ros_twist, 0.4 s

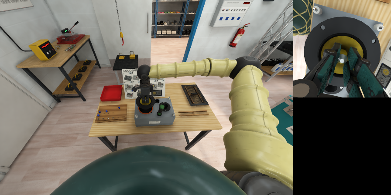R 596 -39 232, 0 -1 -100, 100 -6 0, 17. Base. Head -5 48. Camera 130 -7 777, 67 -6 -74, -9 -100 0

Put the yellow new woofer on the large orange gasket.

twist: {linear: {x: -0.004, y: 0.001, z: -0.014}, angular: {x: 0.00, y: 0.00, z: 0.00}}
gripper: {position: 0.000}
cmd_vel: {linear: {x: 0.000, y: 0.000}, angular: {z: 0.000}}
head: {pan: 0.00, tilt: 0.00}
